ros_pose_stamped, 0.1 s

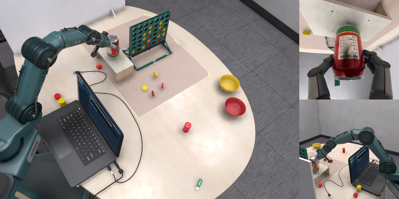R 647 -297 181, 59 -30 -75, 45 89 0, 60, tips 0 -39 122, 10 35 123, -10 35 123. Camera -212 -537 1079, 54 0 -84, 15 -98 9
pose: {position: {x: 0.6465, y: -0.2973, z: 0.1807}, orientation: {x: 0.218, y: 0.909, z: -0.083, w: 0.347}}
gripper: {position: 0.0597}
thumb: {thumb_x: 0.0000, thumb_y: -0.0389, thumb_z: 0.1224}
index: {index_x: 0.0097, index_y: 0.0354, index_z: 0.1232}
middle: {middle_x: -0.0097, middle_y: 0.0351, middle_z: 0.1233}

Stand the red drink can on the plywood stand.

pose: {position: {x: 0.6470, y: -0.2964, z: 0.1738}, orientation: {x: 0.217, y: 0.909, z: -0.083, w: 0.347}}
gripper: {position: 0.0452}
thumb: {thumb_x: 0.0000, thumb_y: -0.0231, thumb_z: 0.1211}
index: {index_x: 0.0097, index_y: 0.0228, index_z: 0.1221}
middle: {middle_x: -0.0097, middle_y: 0.0225, middle_z: 0.1221}
